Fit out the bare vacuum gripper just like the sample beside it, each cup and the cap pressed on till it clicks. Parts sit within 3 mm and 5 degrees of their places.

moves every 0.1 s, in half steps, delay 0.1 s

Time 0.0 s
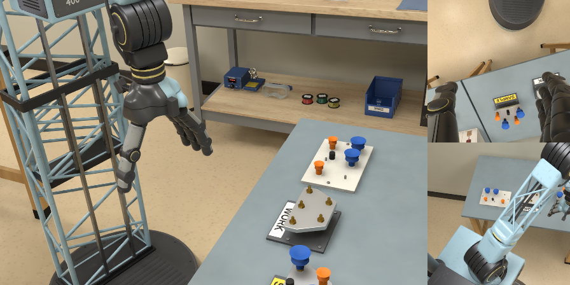C531 R461645472500600500572500570152t500408676i530590678m500590678r470590678e437469511

hold
Ri500503499r500503499
Ri500513494r500513494
Ri500520490r500520490
Ri500528482r500528482
Ri500522485r500522485
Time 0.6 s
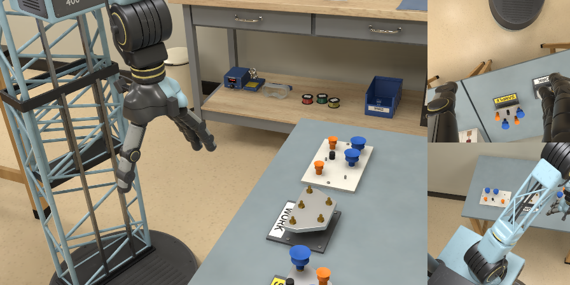C531 R461645472500600500572500570152t500408676i530605672m500590678r470605672e437469511

Ri500515489r500515489
Ri500508494r500508494
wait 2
R501500502t500504500m500497500
R502502504t500507500m500493500
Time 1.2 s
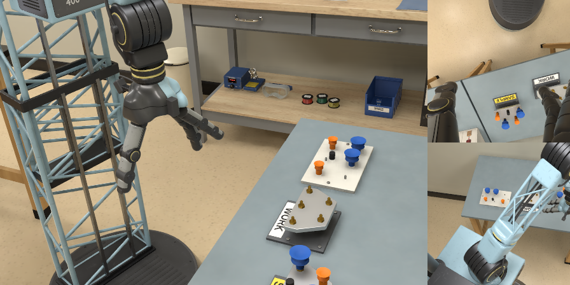C531 R461645472500600500572500570152t500407676i530625657m500590678r470625657e437469511

R507504508500498500500t500510500m500490500
R511506512500496500500t500511500m500489500
R519506517500496500500t500510499m500490499
R524508523500494500500t500508499m500490499
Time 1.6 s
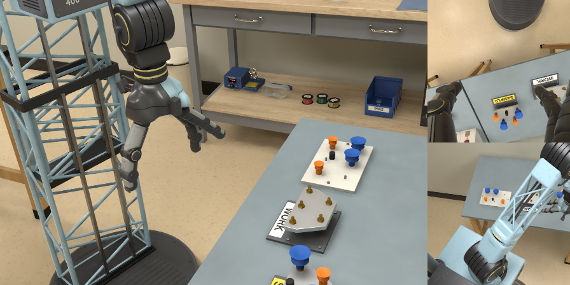C531 R463646473500600500571500571139t500417676i530625657m500580679r470625657e438470512

R527510529500492500500t500506499m500490499
R531512531500492500500t500506500m500489500
R535512535500492500500t500507500m500489500
R539512542500490500500t500508500m500488500
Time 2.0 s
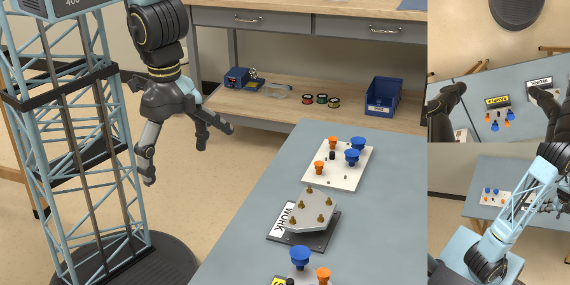C531 R469648479500600500567500574118t500426676i530625657m500567678r470625657e444471513

R544516547500488500500t500509500m500488500
R549522548500488500500t500509500m500488500
R555524550500488500500t500509500m500488500
R557522555500486500500t500509500m500488500
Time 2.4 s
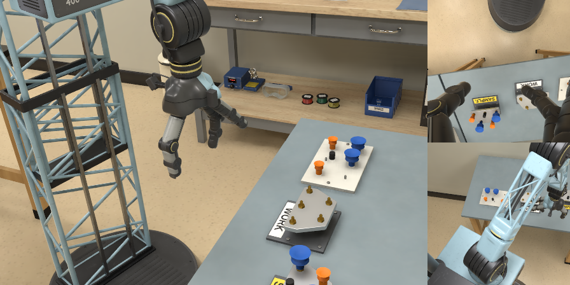C531 R478652489500600500561500580095t500435676i530625657m500553678r470625657e453473517

R559520559500486500500t500509500m500488500
R561524562500486500500t500509500m500488500
R564526563499484498500t500509500m500495500
R567526564499484498500t500510500m500495500
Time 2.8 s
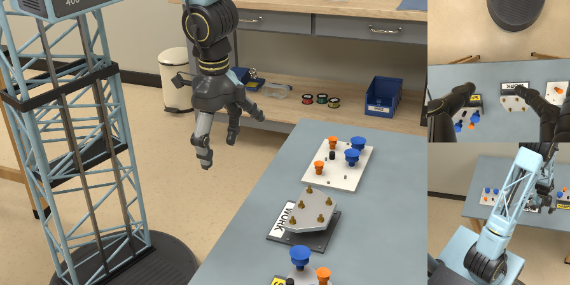C531 R491657502499600500552500585072t500444676i530625657m500539678r470625657e466477523

R569524567502484499500t500511500m500497500
R568524570502482499500t500512500
R568526570500482500500t500512500m500498500e564524554
R568526570500484500500t500503499i500499501m500494499r500499501e564526559
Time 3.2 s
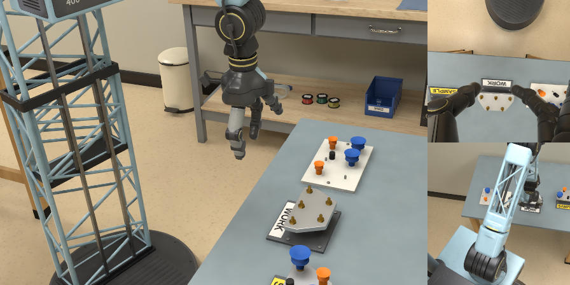C531 R506663516500600500541500591056t500455676i530625657m500534678r470625657e478481531

R570524569500484500500t500512497i500496503m500479494r500496503e556526554
R567524568500482500500t500502500i500499500m500500501r500499500
R566526567499482498500t500504500m500499500
R569526567499484498500t500500501i500503497m500511503r500503497
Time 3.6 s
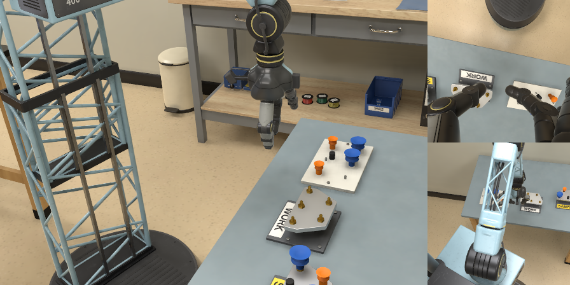C531 R523669533499600500527500596036t500465675i530622659m500524676r470622659e494489546

R568524566500484500500
R566524562500484500500m500505501
R559526559501484497500
R558526560501486497500
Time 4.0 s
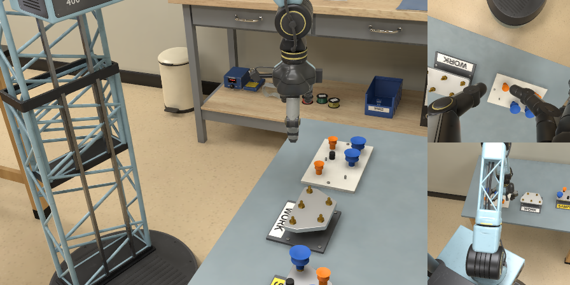C531 R537675547499600500515500599044t500465676i530624657m500532678r470624657e503496556

R554526557500486500500
R552524554500486500500
R548520551499488498500
R544518547499490498500
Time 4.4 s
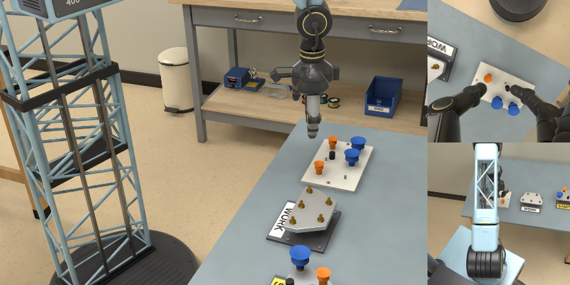C531 R548680558499600500505500600044t500465676i530624657m500532678r470624657e508502563

R539516542502490499500
R537514539502490499500e515520528
R531512531499492498500e515518531
R527508529499494498500e512518523
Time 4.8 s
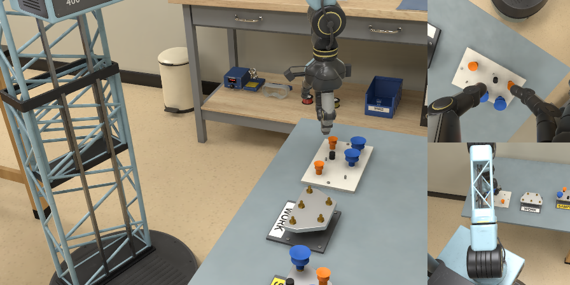C531 R557683567499600500498500600044t500465676i530624657m500532678r470624657e512507569

R522506524500494500500
R519506517
R514506513500496500500
R509502509
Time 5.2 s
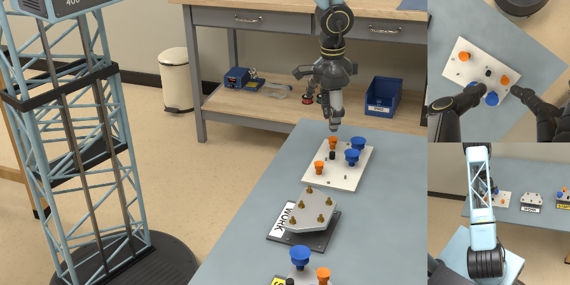C531 R562685573499600500494500600044t500465676i530624657m500532678r470624657e514510574

R505500504
hold
hold
hold
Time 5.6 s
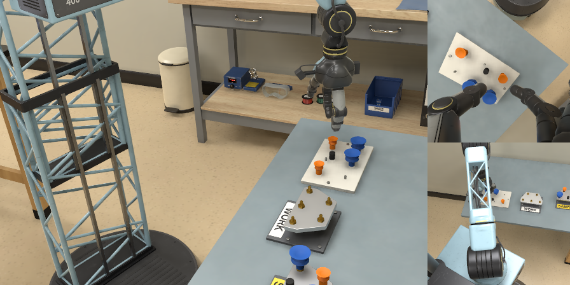C531 R564686574499600500492500600044t500465676i530624657m500532678r470624657e515511574

R500504500t500503500m500496500
R501510502i500500501m500495499r500500501
R503518505t500512497i500497503m500481494r500497503
R502526508502500499500t500501500i500500501m500499500r500500501
R500532509t500504500i500499501m500496500r500499501
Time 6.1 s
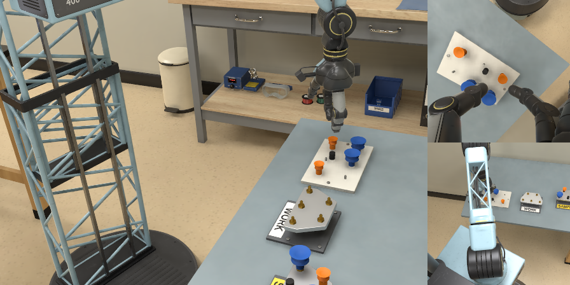C531 R564688575499600500492500600034t500468675i530625657m500526677r470625657e516513575

R502532508t500497501i500501499m500508503r500501499
R504532507499500498500
R504530507t500498501i500501499r500501499
R503522505
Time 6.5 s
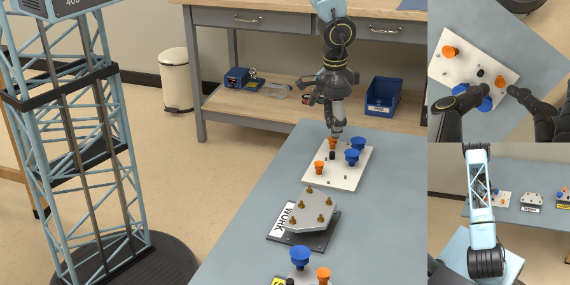C531 R564695577500600500493500600033t500470675i530624658m500526678r470624658e518519575

R502514504
hold
hold
R498500501
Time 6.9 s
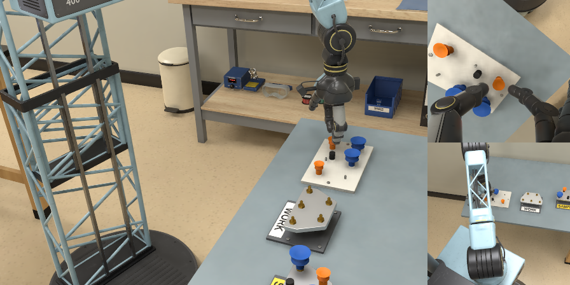C531 R565698577500600500493500600036t500469676i530625657m500528678r470625657e519522576

hold
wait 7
R500502500
R500506500
R499510498
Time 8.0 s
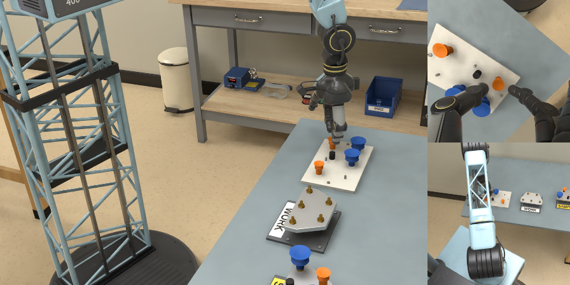C531 R565699577500600500492500600036t500469676i530625657m500528678r470625657e519523576

R499510498
R499510498
R500510500
R500510500
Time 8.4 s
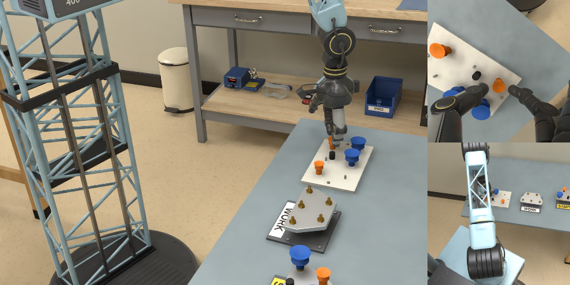C531 R565701577500600500493500600036t500469676i530625657m500528678r470625657e519525576

R499510498
R499510498
R500510500
R500508500
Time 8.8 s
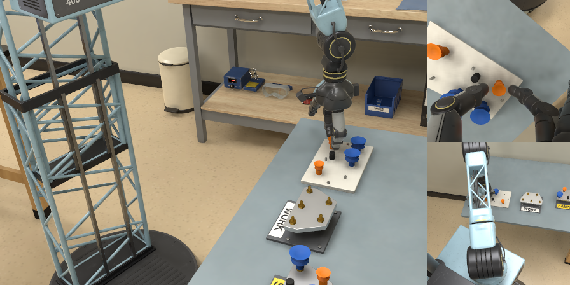C531 R565703577500600500493500600036t500469676i530625657m500528678r470625657e520527576

R500506500
hold
hold
R498500501t500501500
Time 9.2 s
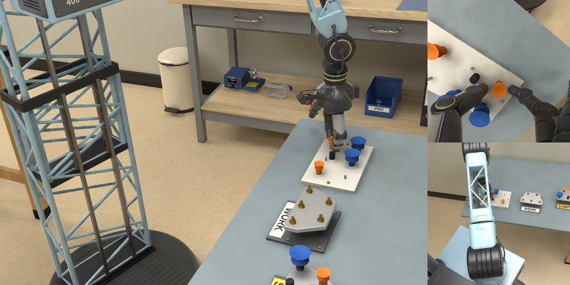C531 R565705577500600500493500600036t500469676i530625657m500528678r470625657e520528576

R496502502t500504500m500496500
Rt500505500
Rt500505500m500496500
R500498500t500505500m500496500
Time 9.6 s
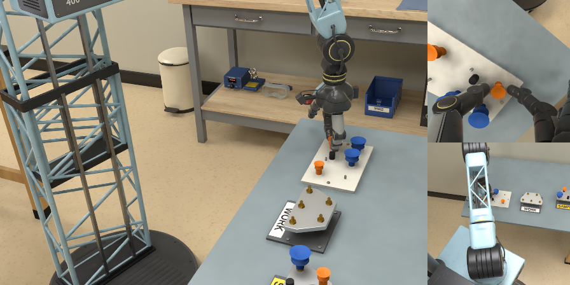C531 R565705577500600500492500600029t500473676i530625657m500525678r470625657e520528576

Rt500505500m500496500
Rt500505500m500496500
Rt500505500m500496500
Rt500505500m500496500
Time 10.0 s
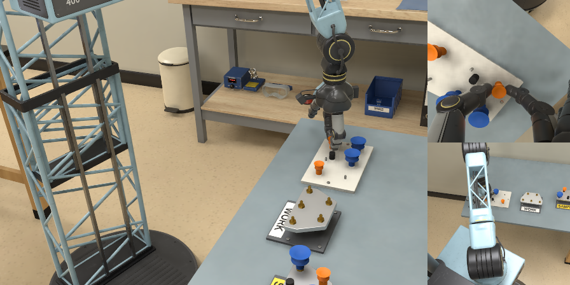C531 R565705577500600500492500600021t500477676i530625657m500521678r470625657e520528576

Rt500504499i500499501m500494498r500499501
Rt500511495i500494505m500482492r500494505
Rt500518491i500493506m500471486r500493506
Rt500519491i500493506m500470485r500493506
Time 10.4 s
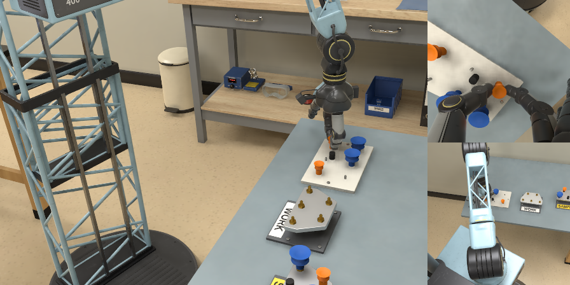C531 R565705577500600500492500600017t500479676i530622659m500520677r470622659e520528576

Rt500520492i500492506m500470486r500492506
Rt500519492i500492506r500492506
Ri500492506r500492506
Ri500492505r500492505
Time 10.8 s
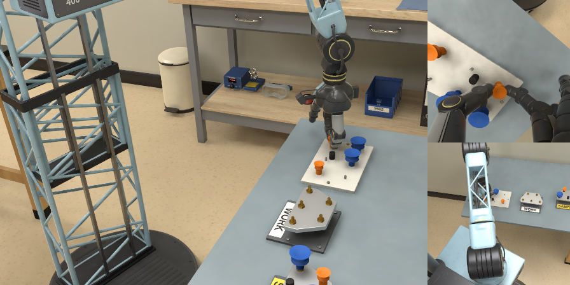C531 R565705577500600500492500600016t500480675i530613666m500519677r470613666e520528576

R500496500i500492505r500492505
R500492500i500493504r500493504
R498486501i500493504r500493504
R498480501
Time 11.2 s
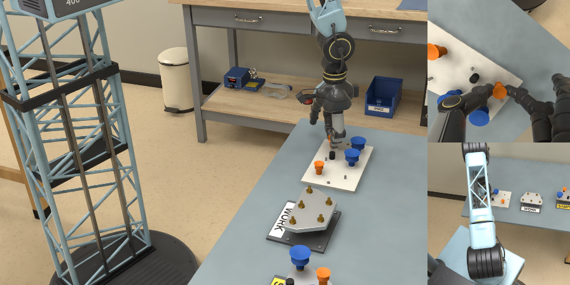C531 R565703578500600500493500600016t500480675i530603673m500519677r470603673e520527576

R500470500i500495503r500495503
R500464500
R500458500
R502452499
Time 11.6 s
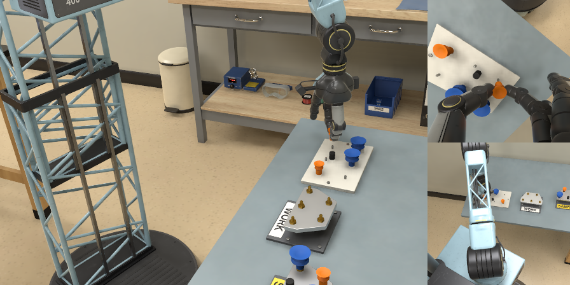C531 R565696578501600500492500600016t500480675i530599675m500519677r470599675e518520576

R501446493
R496446484e484454491
R490454465e480458477
R486466446e480470459
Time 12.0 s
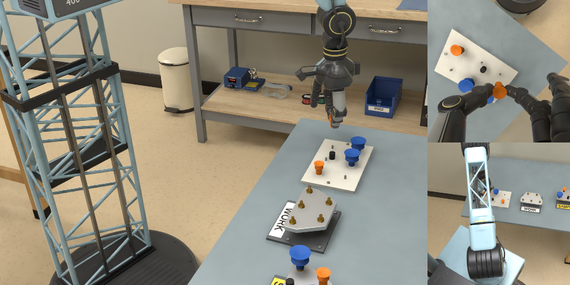C531 R565686575501600500492500600016t500480675i530598675m500519677r470598675e515512575

R485478431e481482449
R485484426e481486444
R484488424e480490443
R484488424e478492443
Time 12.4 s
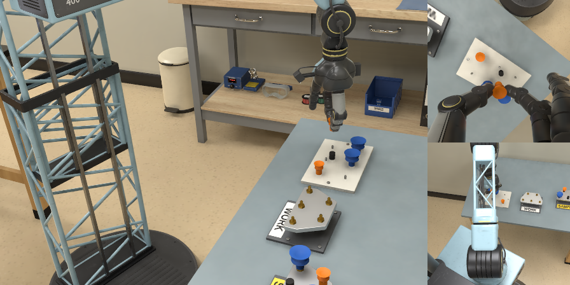C531 R561681560501600500492500600016t500480675i530598675m500519677r470598675e511507565

R482492421e478496443
R483494418e477498442
R486496419e477502442
R486498419e478506443
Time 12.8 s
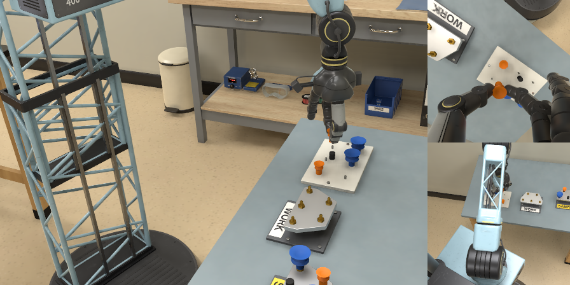C531 R557679541500600500492500600016t500480675i530598675m500519677r470598675e505506549

R482500421e478506446
R484500424e477506449
R484502429e478508451
R485502431e478508455
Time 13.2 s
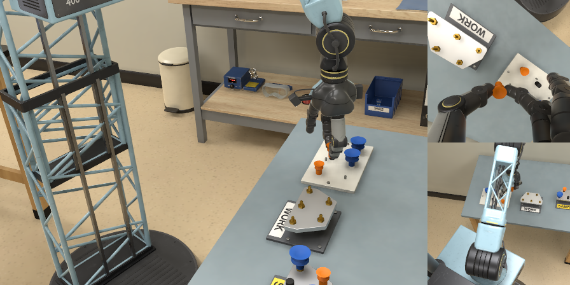C531 R554679526500600500492500600016t500480675i530598675m500519677r470598675e501507540

R485504435e480510459
R485506440e481514460
R486506446e481512465
R489504451e484510470
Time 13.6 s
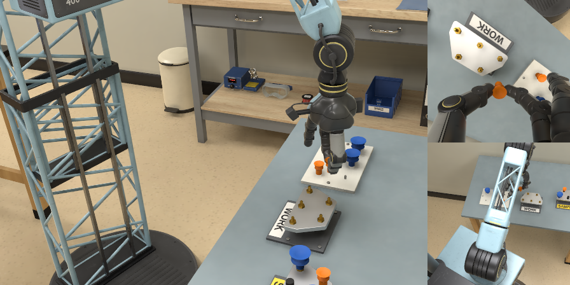C531 R551681511500600500492500600016t500480675i530598675m500519677r470598675e496510529

R489504458e487508475
R489506463e488510477
R491508471e490510482
R495508478e495510487
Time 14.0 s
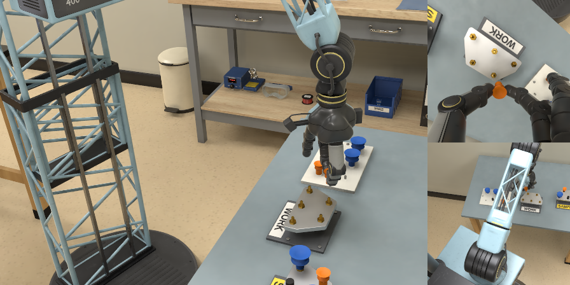C531 R549682503500600500492500600016t500480675i530598675m500519677r470598675e493513524

R496506489e498508492
R499504494e501506497
Re500502500
R499500498
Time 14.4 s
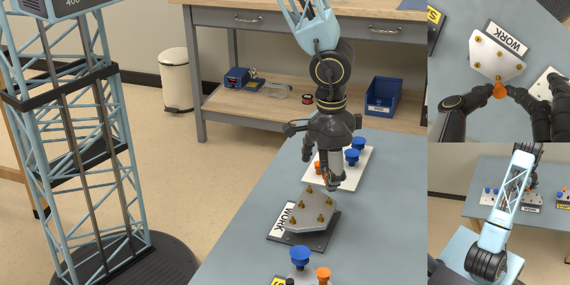C531 R548683501500600500492500600016t500480675i530598675m500519677r470598675e492514522

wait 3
R500502500
R501504502502500499500
R500508500503500501500
R499510498503500501500
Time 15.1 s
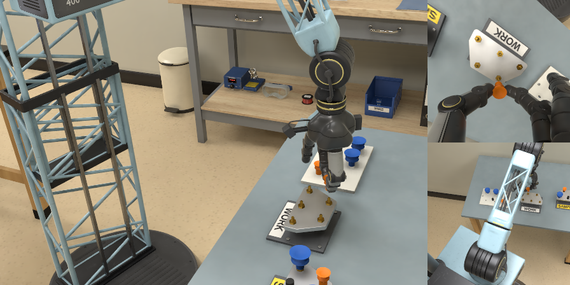C531 R548684501501600501493499600016t500480675i530598675m500519677r470598675e492515521

R502510499504500500500
R500512500504500500500
R497512499504500503500
R500512500503500501500
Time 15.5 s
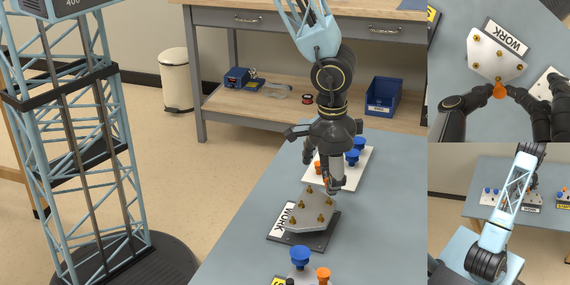C531 R548686501500600503492497600016t500480675i530598675m500519677r470598675e491517519

R502510499503500501500
R500506500503500501500
R500502500
hold
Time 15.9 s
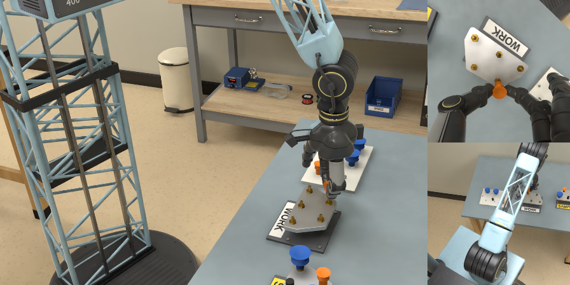C531 R548688501499600506493494600016t500480675i530598675m500519677r470598675e491520517

hold
R499502498
hold
R498504496
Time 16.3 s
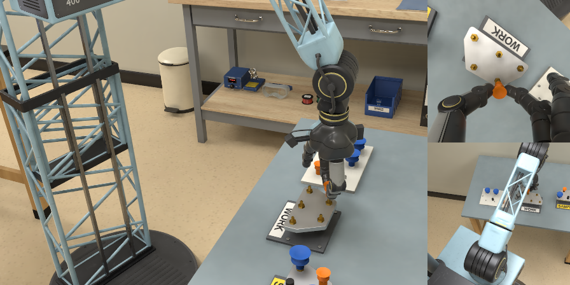C531 R548688501499600506493494600016t500480675i530598675m500519677r470598675e491521517

R499504498
R500506500
hold
R500502500
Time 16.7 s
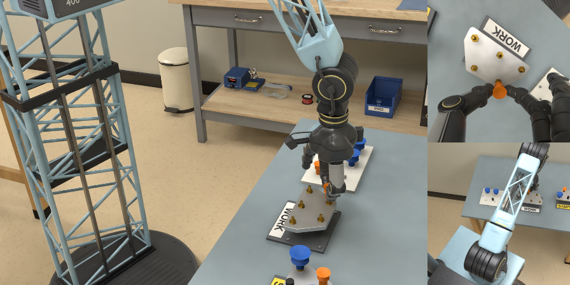C531 R548689501499600506493494600016t500480675i530598675m500519677r470598675e491522517

R500504500
hold
R500504500
R500504500
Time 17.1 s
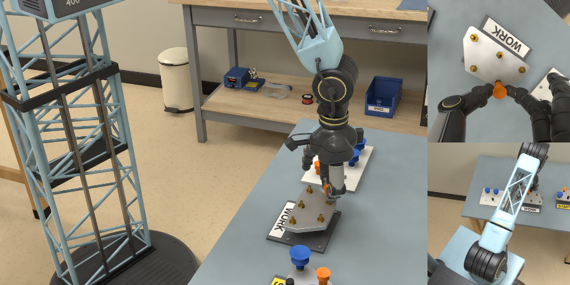C531 R548690501499600506493494600016t500480675i530598675m500519677r470598675e491522517

R500504500
R500504500
R498504501
R498504501
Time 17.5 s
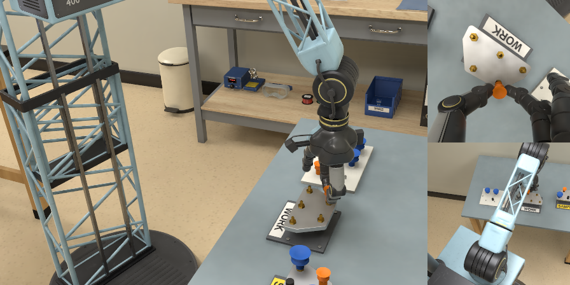C531 R548691501499600506493494600016t500480675i530598675m500519677r470598675e491523517

R498504501
R500506500
R500506500
R500504500
